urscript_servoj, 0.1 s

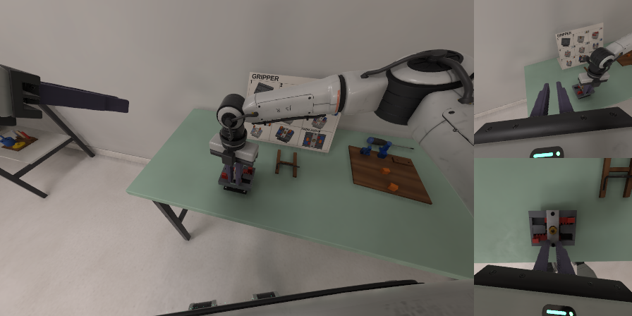R joints 98 15 -109 89 -81 73 102, 460 -37 81, 0 0 -100, -50 -87 1, 17. L joints 77 73 -41 134 -94 71 32, 455 191 376, 69 -43 -58, -53 -85 0, 19. Torso joints 343. Base. Head -7 48. Camera 149 -9 530, 67 -8 -74, -11 -99 0
servoj([1.7166, 0.2605, -1.9097, 1.5593, -1.4168, 1.2799, 1.7751]) # right
rq_move(221) # right
servoj([1.3515, 1.2698, -0.7225, 2.3435, -1.6404, 1.2461, 0.5505]) # left
rq_move(217) # left
set_torso([0.343])
set_base([0.000, 0.000, 0.0000])
set_head([-0.1144, 0.8310])

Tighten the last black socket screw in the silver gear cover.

servoj([1.7140, 0.2607, -1.9043, 1.5610, -1.4230, 1.2851, 1.3267]) # right
servoj([1.3528, 1.2690, -0.7222, 2.3427, -1.6395, 1.2473, 0.5503]) # left
set_base([0.000, 0.000, 0.0002])
set_head([-0.1129, 0.8310])
